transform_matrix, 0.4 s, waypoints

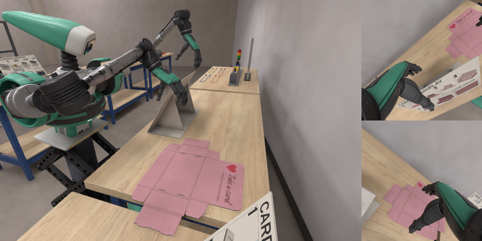R 494 55 244, 0 0 -100, 100 0 0, 96, tips 15 -12 123, 21 106 124, 4 106 125, -13 107 122, -28 104 102. L 464 354 351, -36 0 -93, -93 0 36, 96, tips 15 9 124, 21 -103 125, 4 -104 125, -12 -103 122, -28 -102 104. Base. Camera 771 -630 497, -30 85 -43, 95 32 -1
right matrix: 0.000 1.000 -0.001 0.494 1.000 0.000 0.000 0.055 0.000 -0.001 -1.000 0.244; gripper: 0.096; thumb: 0.015 -0.012 0.123; index: 0.021 0.106 0.124; middle: 0.004 0.106 0.125; ring: -0.013 0.107 0.122; little: -0.028 0.104 0.102
left matrix: -0.001 -0.933 -0.361 0.464 -1.000 0.003 -0.005 0.354 0.006 0.361 -0.933 0.351; gripper: 0.096; thumb: 0.015 0.009 0.124; index: 0.021 -0.103 0.125; middle: 0.004 -0.104 0.125; ring: -0.012 -0.103 0.122; little: -0.028 -0.102 0.104
base: 0.000 0.000 0.000

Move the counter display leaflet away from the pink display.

right matrix: 0.001 1.000 -0.001 0.494 1.000 -0.001 0.000 0.055 0.000 -0.001 -1.000 0.244
left matrix: -0.001 -0.937 -0.350 0.468 -1.000 0.002 -0.004 0.358 0.005 0.350 -0.937 0.345; gripper: 0.084; thumb: 0.015 0.004 0.124; index: 0.021 -0.093 0.125; middle: 0.004 -0.095 0.125; ring: -0.012 -0.094 0.122; little: -0.028 -0.095 0.107
